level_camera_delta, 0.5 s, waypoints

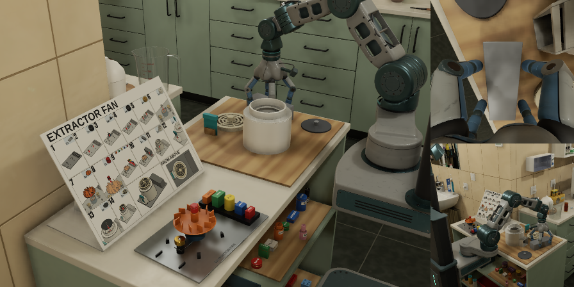R 176 743 1670, 0 100 0, -100 0 1, 104, tips 0 -62 158, 62 0 157, 0 62 157, -61 0 158. Base. Camera 797, -1 47 88, 100 1 0

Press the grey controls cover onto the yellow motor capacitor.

R500501500500500500489t500506500i495500500m500495500r505500500 B500500500
